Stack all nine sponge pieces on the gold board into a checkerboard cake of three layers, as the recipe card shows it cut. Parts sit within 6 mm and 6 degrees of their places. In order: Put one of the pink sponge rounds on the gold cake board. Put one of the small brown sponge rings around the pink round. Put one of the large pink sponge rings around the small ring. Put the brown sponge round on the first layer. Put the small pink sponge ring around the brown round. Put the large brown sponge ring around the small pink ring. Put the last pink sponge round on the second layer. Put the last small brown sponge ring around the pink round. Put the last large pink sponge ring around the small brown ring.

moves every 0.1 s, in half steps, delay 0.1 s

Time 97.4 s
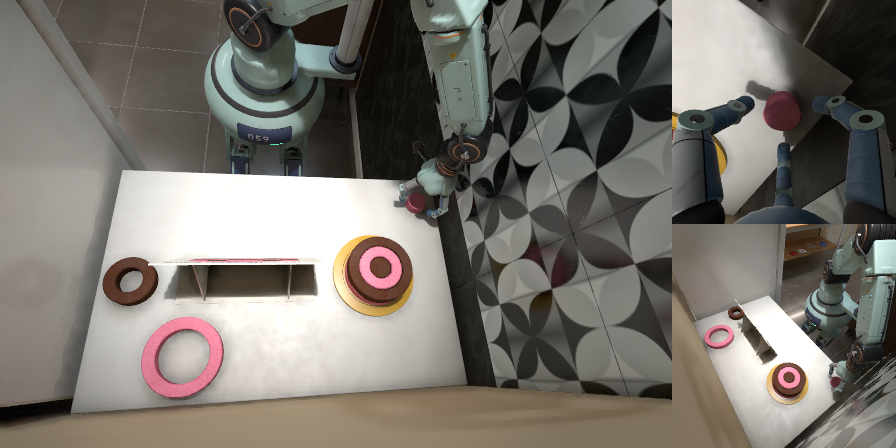C565 R585689355500600500600500505073t500454647i538522647m462522647e534561379

R502518500
R500514502
R500510500t500499500
R500506500i501500500
hold
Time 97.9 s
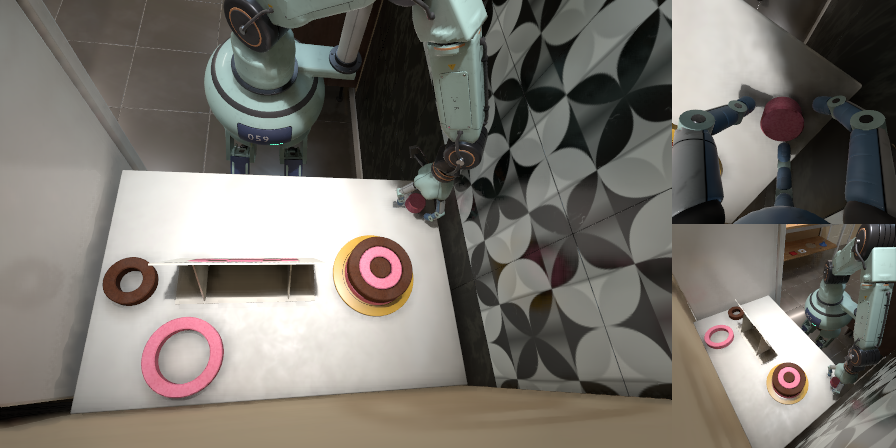C565 R585693354500600500600500505074t500455647i539523646m461523646e536563378

hold
R500500500
hold
Rt500505500i496498500m504497500
hold
Rt500505500i496498500m504497500
Rt500505500i496497500m504498500
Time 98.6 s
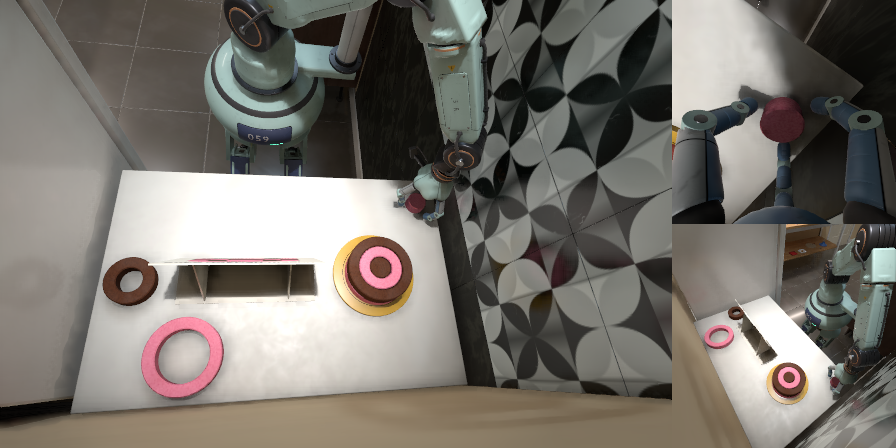C565 R586694354500600500600500505067t500459647i536521647m464521647e536564378

Rt500505500i496497500m504498500
Rt500505500i496497500m504498500
Rt500505500i496498500m504498500
Rt500505500i496498500m504498500
Rt500505500i496498500m504498500
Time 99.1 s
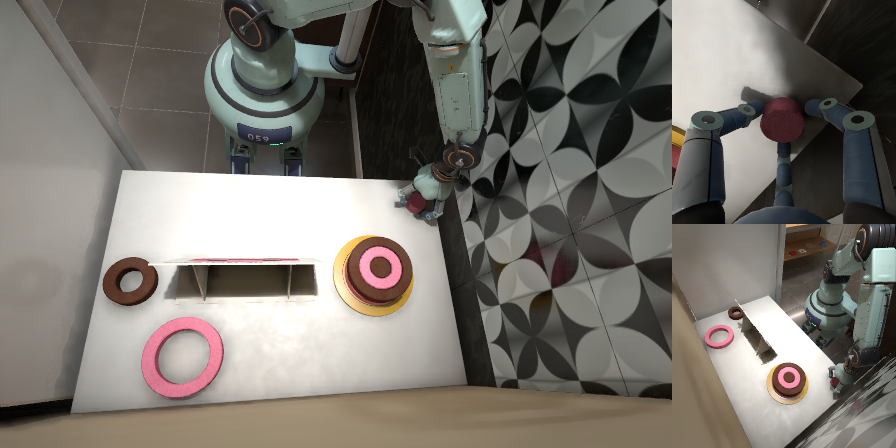C565 R586694354500600500600500505054t500466647i531517647m469518647e536564378

Rt500505500i496498500m504498500
Rt500505500i496498500m504497500
Rt500500499i499500500m501499500
Rt500503499i496497499m504497499
Rt500507498i491495497m509495497
Rt500510497i488493495m512494495
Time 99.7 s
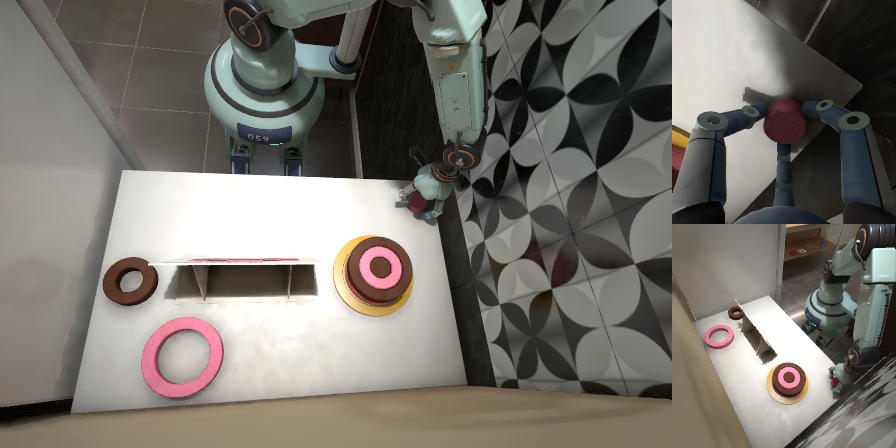C565 R586694354500600500600500505047t500470647i528516647m472516647e536564378

hold
Rt500508497m511494496
Ri489494496
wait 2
R500494500
R500488498
R500480500
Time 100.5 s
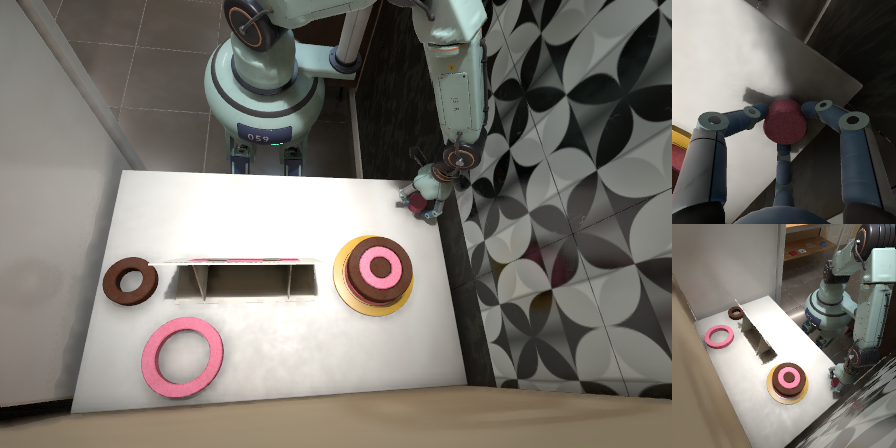C565 R586693354500600500600500505044t500472646i527515646m474515646e536563378

R500472500
R498462498
R496456494
R486450484
R481446471
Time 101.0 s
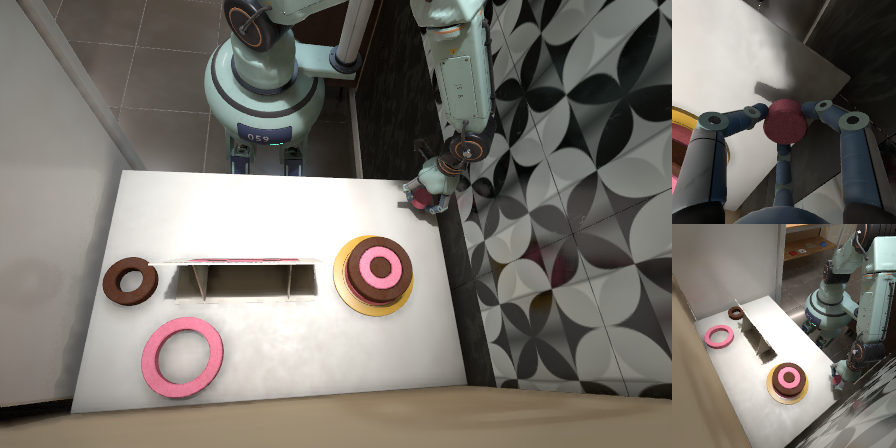C565 R585685354500600500600500505044t500472646i527515646m474515646e532559380

R473448459
R467452451
R466460445
R464466439
R462474437
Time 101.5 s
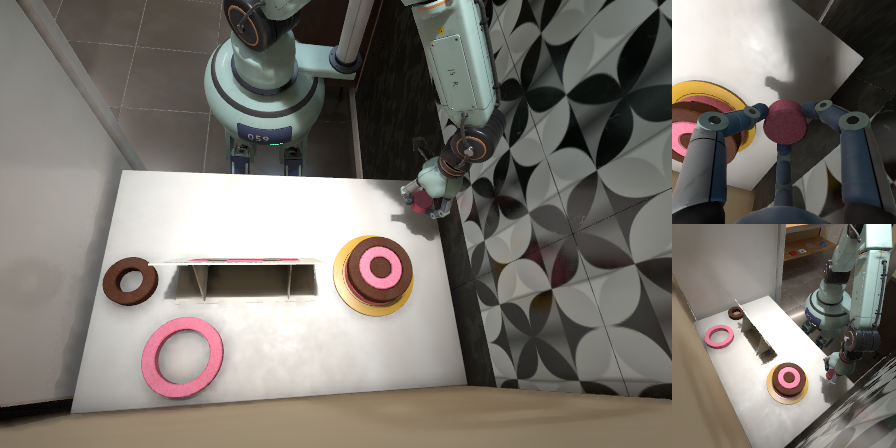C565 R577671342500600500600500505044t500472646i527515646m474515646e522553380

R460482435
R460490435
R458494433i490493496m511495496
R458494433
R458494431
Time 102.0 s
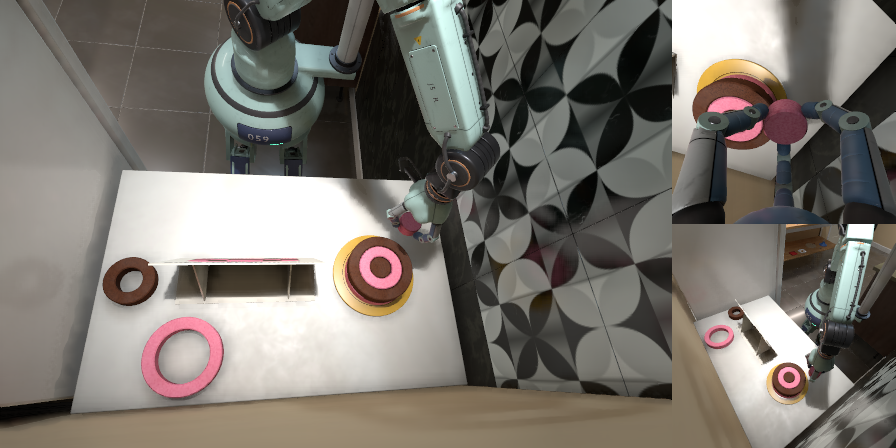C565 R566667325500600500600500505044t500472646i527515646m474515646e516553374

R460498435
R464502441
R467510451
R475518463
R487524480
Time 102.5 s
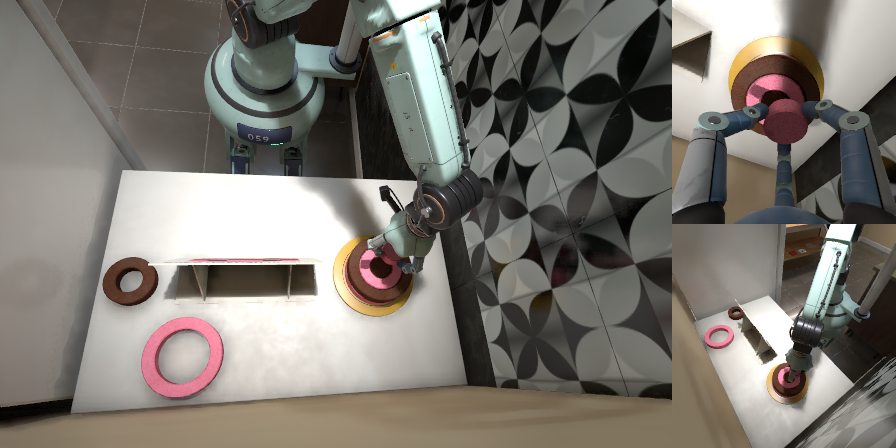C565 R556667308500600500600500505044t500472646i527515646m474515646e512557367

R496526492
R500520498i488494496
R500512500
R500506500
hold
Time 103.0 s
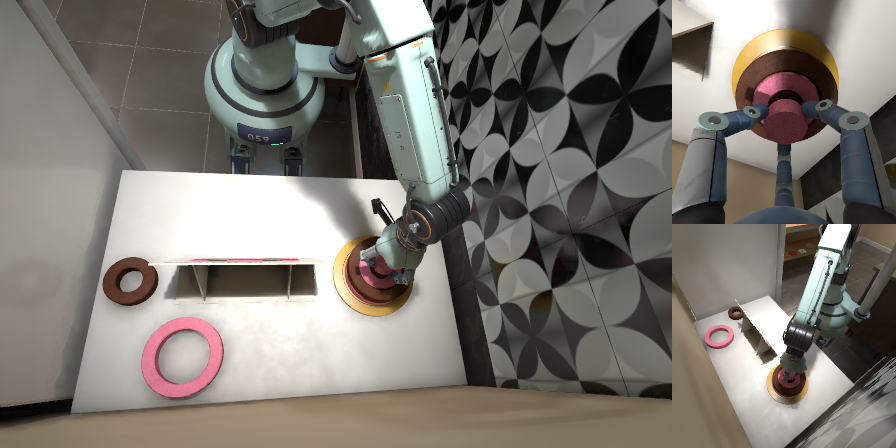C565 R554672305500600500600500505044t500472646i527515646m474515646e513560364

hold
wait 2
R500502500
R502506500
R502508500
R502508500
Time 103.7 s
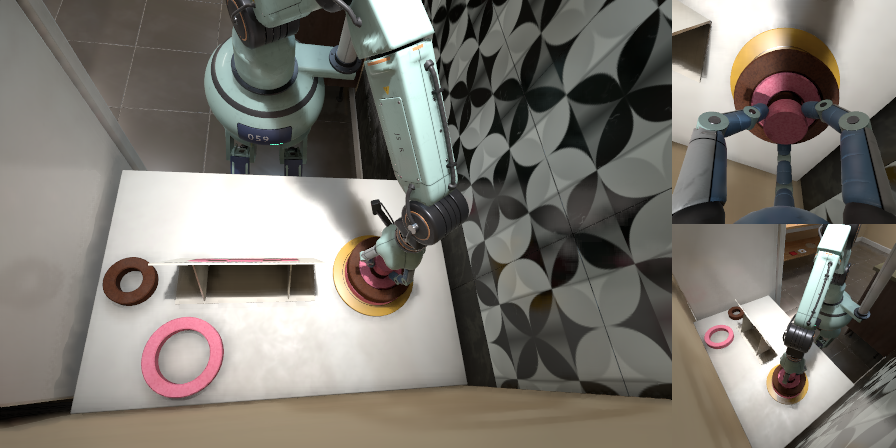C565 R554674305500600500600500505044t500472646i527515646m474515646e513560363

R502510500
R502512500
R500512500
R500510498
R500508498
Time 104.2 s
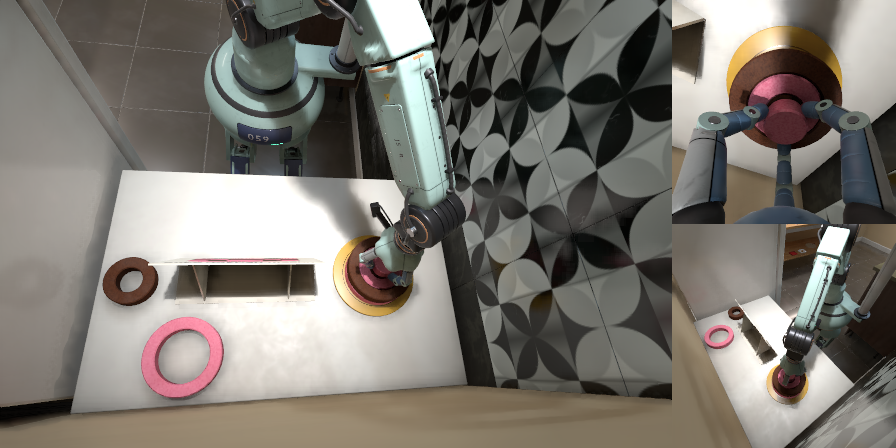C565 R554677305500600500600500505044t500472646i527515646m474515646e514562362

hold
R500502500
hold
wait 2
Rt500504499i494497499m505497499
Rt500499500i499500500m501500500
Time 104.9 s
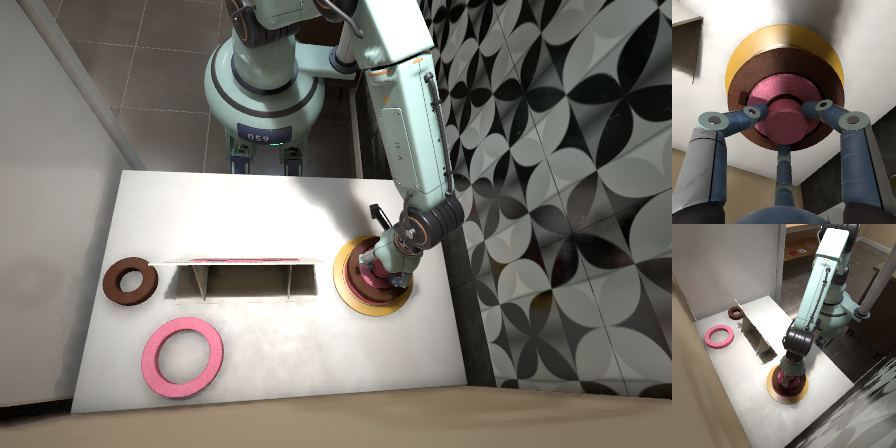C565 R554677305500600500600500505044t500472646i527515646m474515646e514562362

Rt500498500i502501500m498501500
Rt500496500i503502500m497502500
Rt500489500i509505500m491505500
Rt500488500i509505500m491505500
Ri506504500
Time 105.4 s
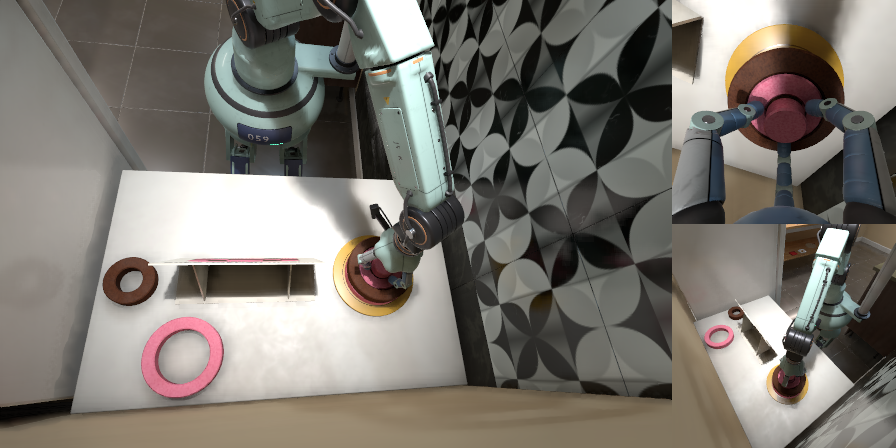C565 R554677305500600500600500505054t500466646i531518647m470518646e514562362

hold
hold
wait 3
R500494502
R498488502
R498478502
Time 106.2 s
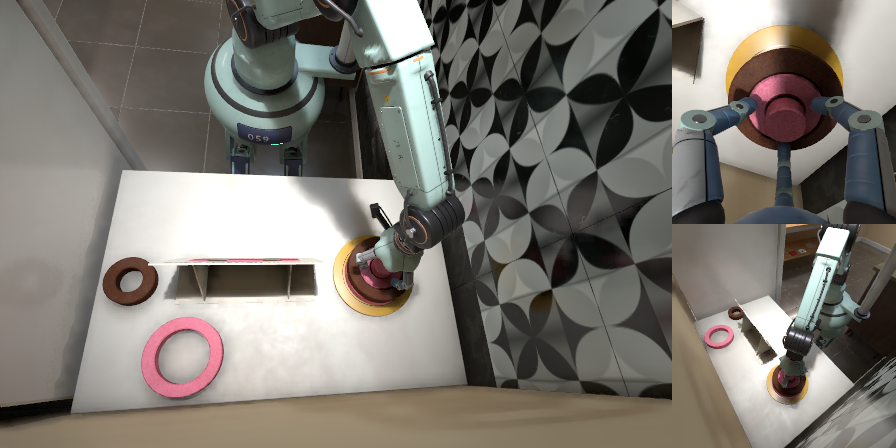C565 R554677305500600500600500505070t500457646i537521647m463522646e514562362

R500470500t500499500m499500500
R498462502
R492456510t500497500i502501500m498501500
R481458527t500498500
R471468547t500497500i503502500m497502500
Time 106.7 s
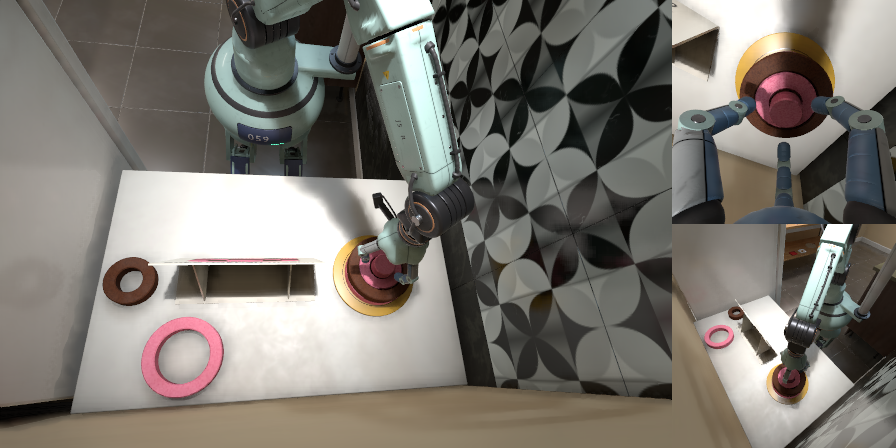C565 R553668306500600499600500505071t500456646i537522647m462522646e512557366

R462482559
R456492563t500497500i504502500m497502500
R452498563
R450502563502502500500t500496500i503502500m497502500
R448502559
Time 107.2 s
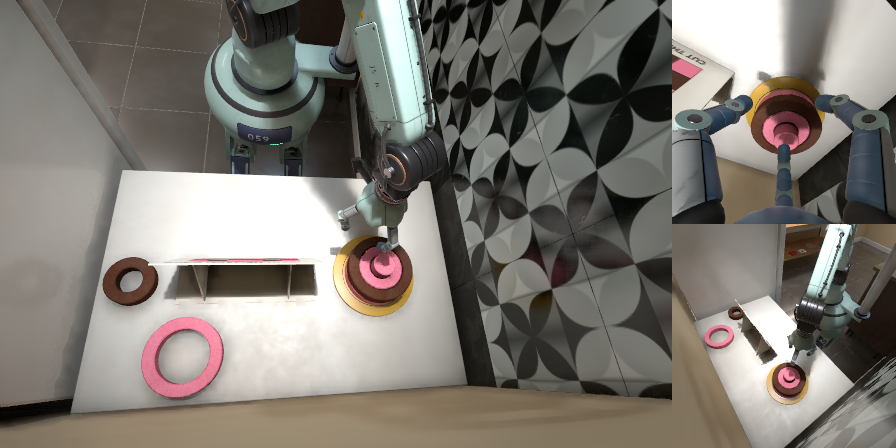C565 R542664323500600499600500505080t500452646i542524647m458524646e503546377

R442502554502504500500t500496500i503502500m497502500
R435504542500506500500
R429506532500508502500t500497500i503502500m497502500
R427506522502508502500
R424506512502508500500t500497500i503502500m496502500
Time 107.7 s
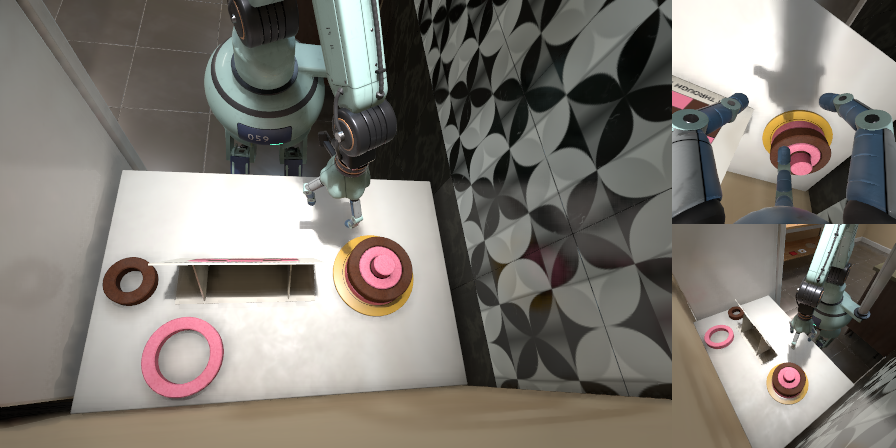C565 R526665335500600499600500500088t500447646i545526647m455526646e494540387

R422506502500510500500m497501500
R422506498500510502500t500497500i503502500m497502500
R422508498500512502500m498501500
R420508498500512502500t500496500i503502500m497502500
R418508498500512502500
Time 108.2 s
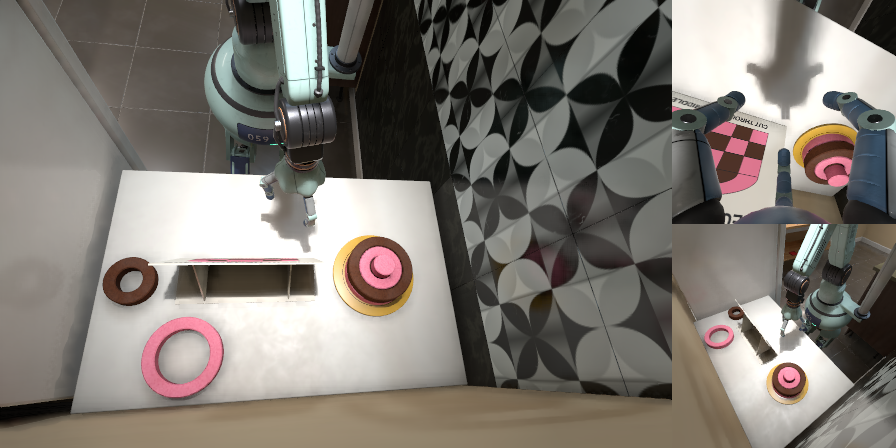C565 R503667336501600500599499489098t500443646i549529647m451528646e487538390

R420508498500512502500t500496500i504502500m497502500
R422506496500510502500
R424506496500510502500t500497500i503501500m497502500
R420506498500510502500i502501500
R418506500500510502500t500497500i503501500m497502500
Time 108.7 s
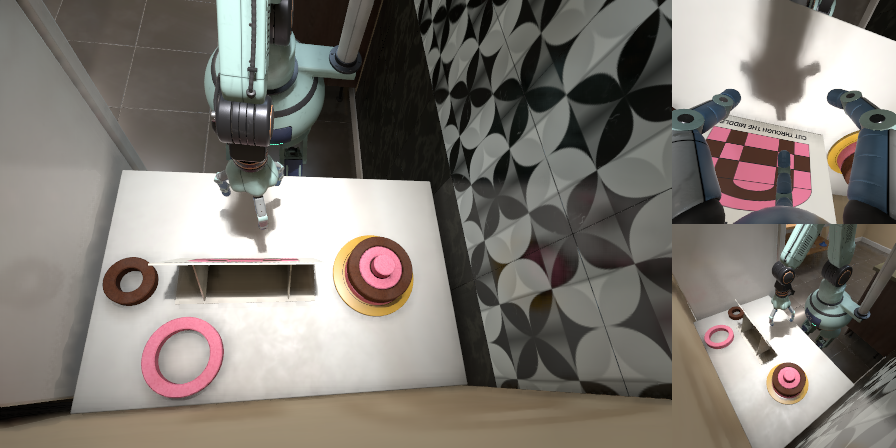C565 R481669336501600500598499479107t500438646i553531647m447531647e482537390

R416506498500510502500
R420506496500508502500t500497500i503502500m497502500
R420506496500506502500
R418508498500504502500t500497500i503502500m497502500
R420508500500504502500
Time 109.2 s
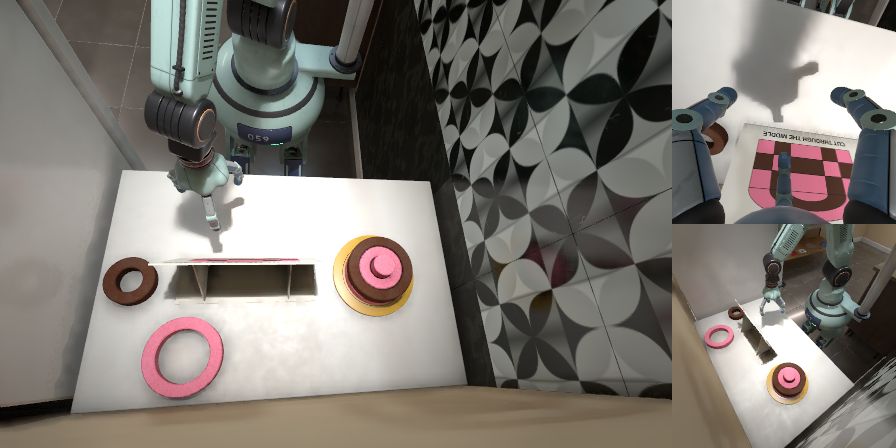C565 R460670335501600500596499472115t500435646i557533647m444533647e476539387

R420508500t500496500i503502500m497501500
R420508498
R420508494
R424510488
R426512482
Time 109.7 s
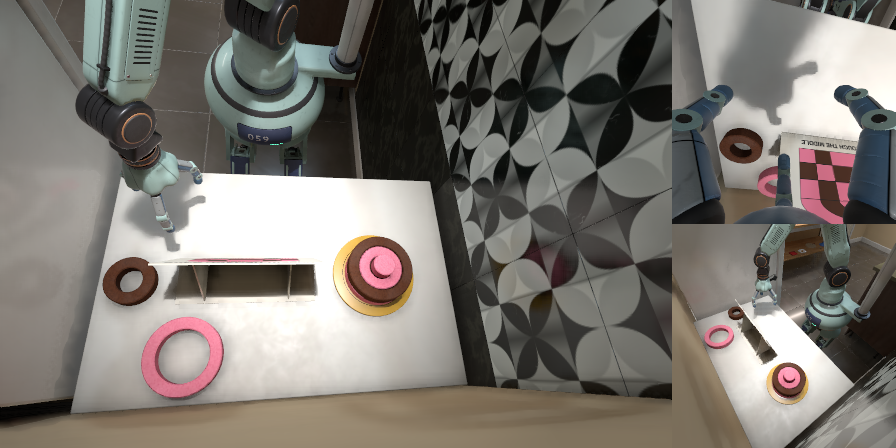C565 R436673335501600500596499471122t500430647i560535647m441534647e467542382

R433512466
R445510448
R462510433
R478510425
R492510422
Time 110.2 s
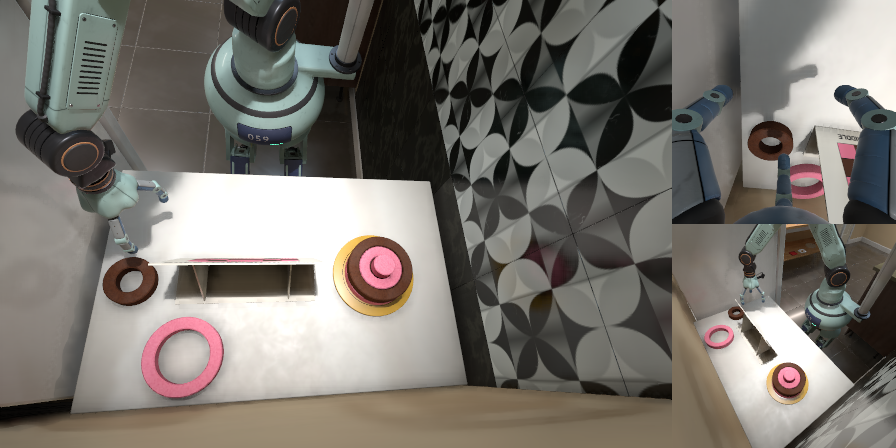C565 R421675322500600500596500471123t500430647i560535647m440534647e457550372

R502510420
R504512422
R504512428
R502514438
R500520448
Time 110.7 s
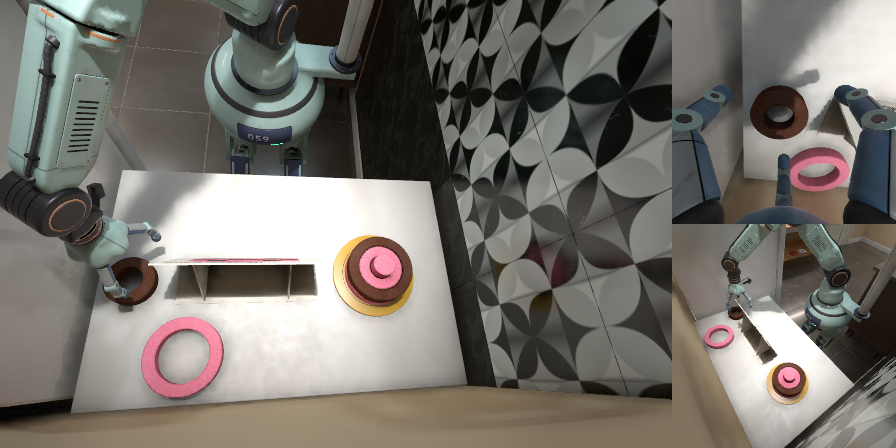C565 R421679301500600500596500471123t500430647i560535647m440534647e455560360

R501526468
R502528486
R502522498
R500514500
hold
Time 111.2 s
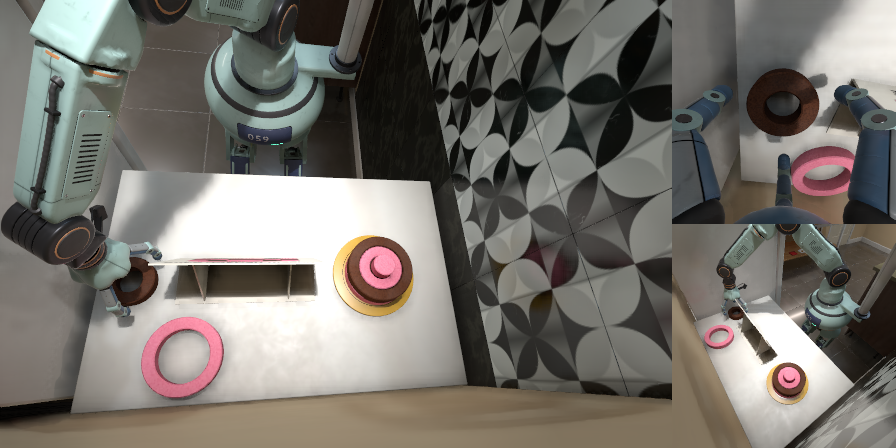C565 R422685295500600500596500471123t500430647i560535647m440534647e454567354

hold
hold
R500504500
R500508500
R500512502
R500516502
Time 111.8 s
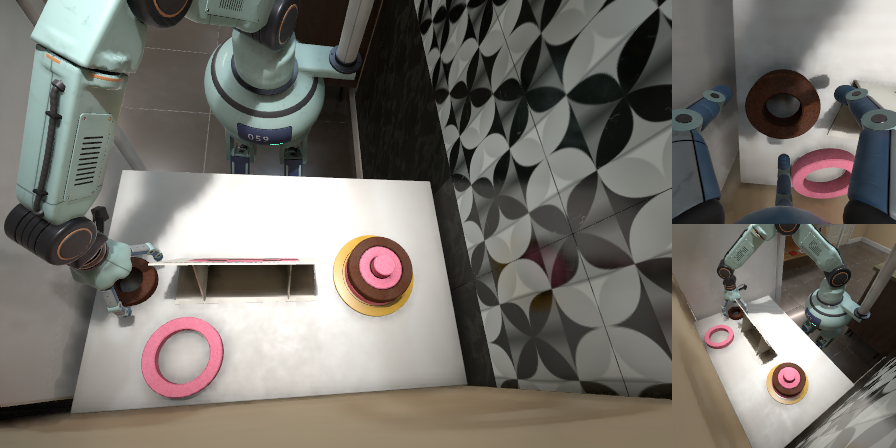C565 R422686295500600500596500471123t500430647i560535647m440534647e453568354

R500522502
R500524502
R500522500
R500518500
R500512500
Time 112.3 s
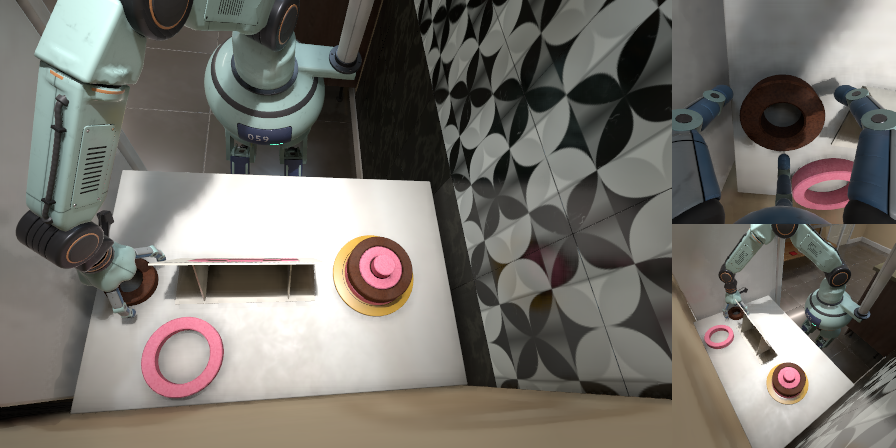C565 R421691295500600500596500471123t500430647i560535647m440534647e452571352

R500508500
hold
hold
hold
Rt500508500i497498500m504498500
hold
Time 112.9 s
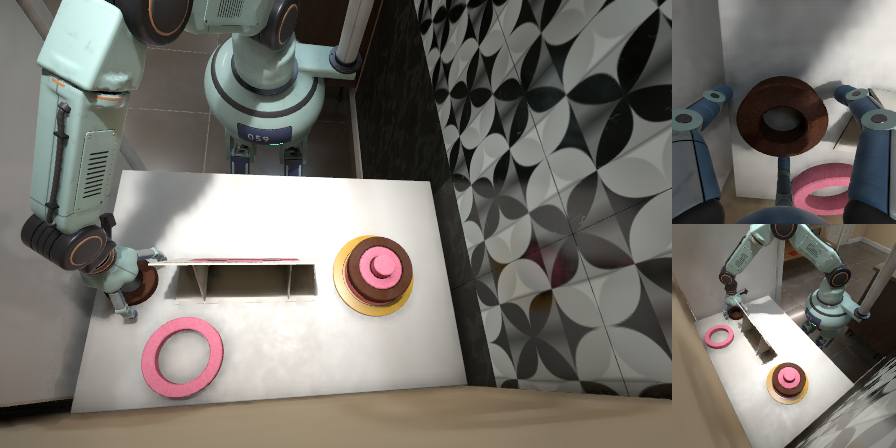C565 R421694295500600500596500471123t500430647i560535647m440534647e452572351

Ri497498500m504498500
Rt500501500i497498500m504498500
Ri497498500m504498500
Rt500501500i497498500m504498500
Rt500502500i496498500m504497500
Rt500503500i496498500m504497500
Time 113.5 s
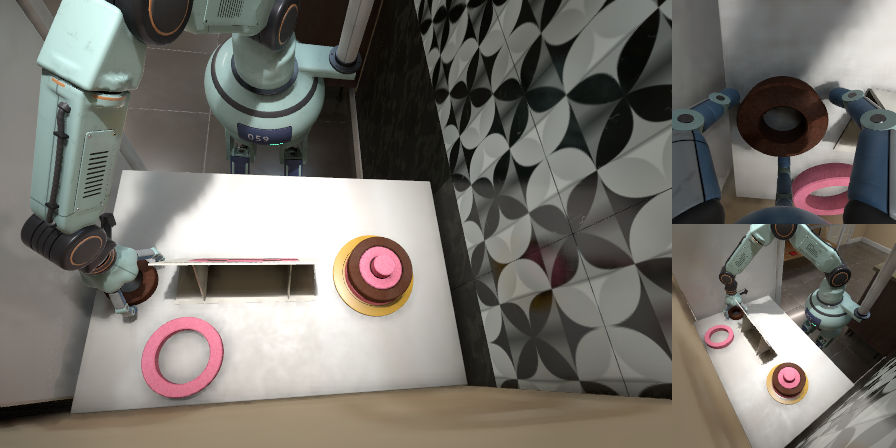C565 R421694295500600500596500471108t500438647i555531647m447531647e452572351

Rt500503500i496498500m504497500
Rt500503500i496498500m504498500
Rt500503500i496498500m505498500
Rt500503500i496498500m501500500
Rt500499500i501500500
Rt500503500i496497500m505497500
Rt500507501i491495500m510494500
Rt500510500i487493499m513492499
hold
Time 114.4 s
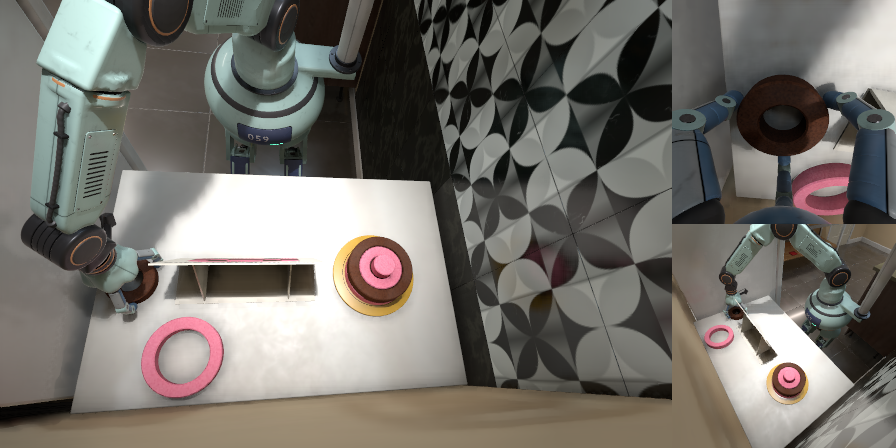C565 R421694295500600500596500471095t500442647i548528647m454527647e452572351

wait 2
R500496500
R500488500
R500476500
R500468500
R500458506
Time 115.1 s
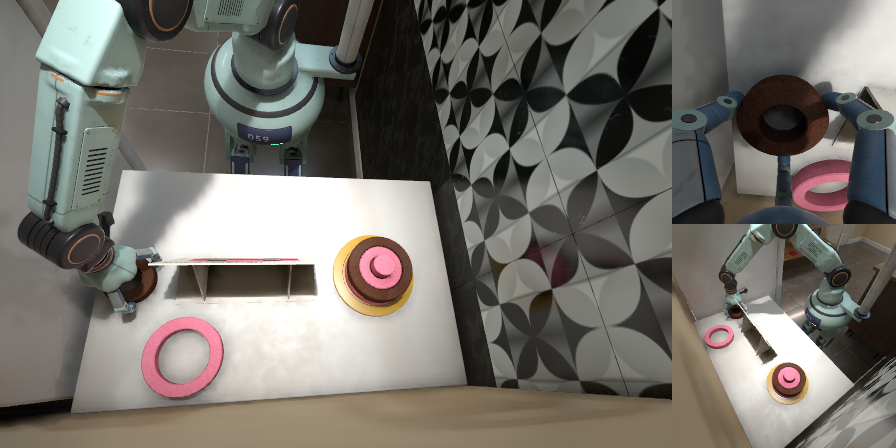C565 R421691295500600500596500471094t500443647i547528647m454527647e452570352

R498452516
R497456538
R498464558
R498474570
R496482576
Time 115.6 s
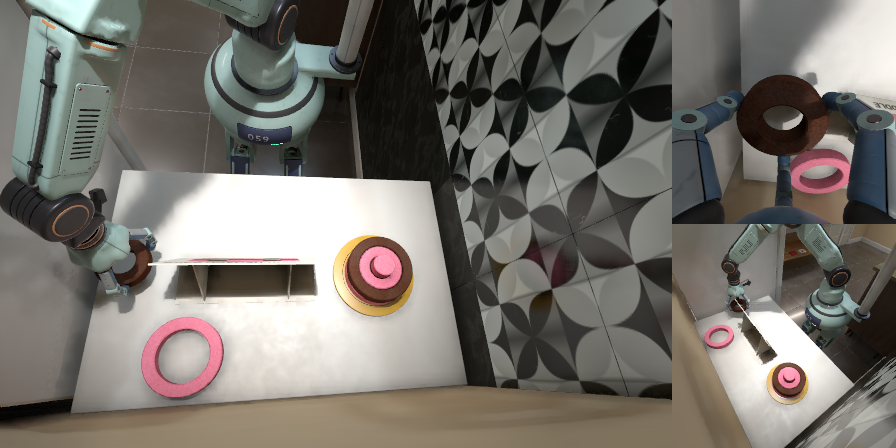C565 R421681301500600499596500471094t500443647i547528647m454527647e455560360

R498488580i490493500
R502490580
R512490576
R526490573
R546488557
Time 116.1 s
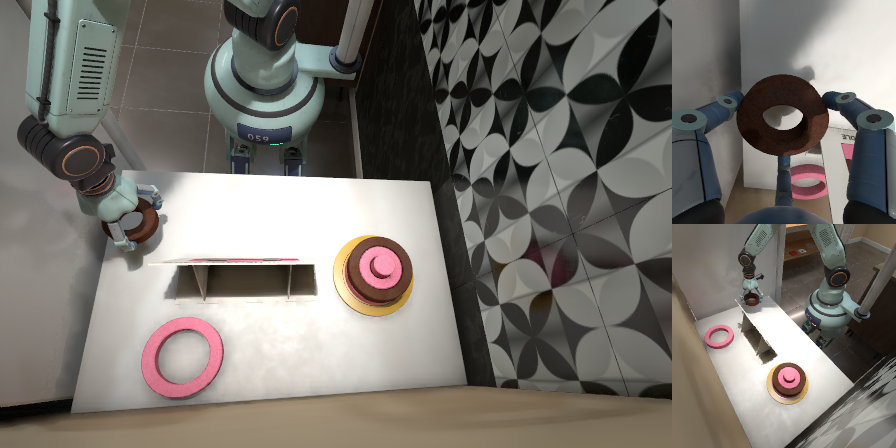C565 R421677322500600499596500471094t500443647i548527647m454527647e457550372

R563488542
R575488526
R580488512
R580490504
R578492502
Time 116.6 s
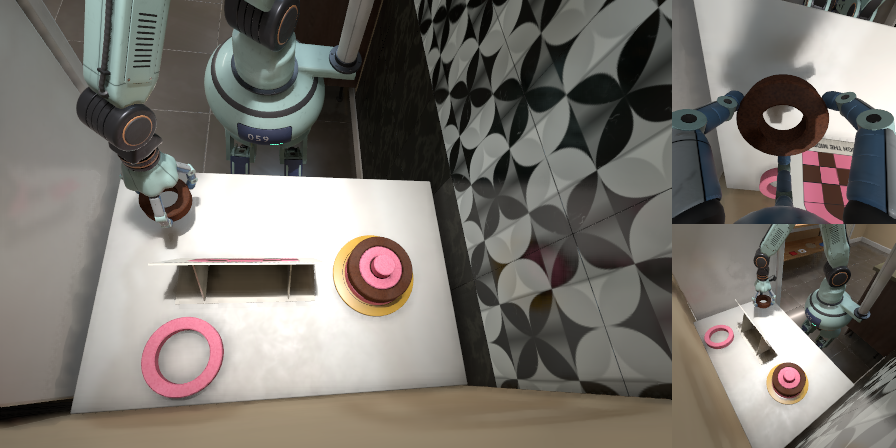C565 R437674335499600499596500471094t500443647i548527647m454527647e467542381

R578490502
R578490502
R580490504502498498500
R580490502500496498500
R580492502500494498500
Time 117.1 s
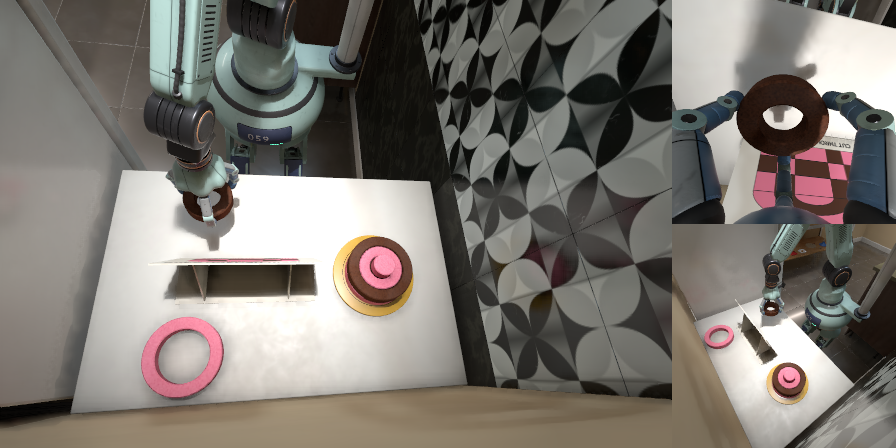C565 R461671335499600500596501471094t500443647i548527647m454527647e476539386

R582492502500494498500
R584492502500492498500
R584492502500490498500
R584492502500490498500i489493499m510492499
R580492502500490498500
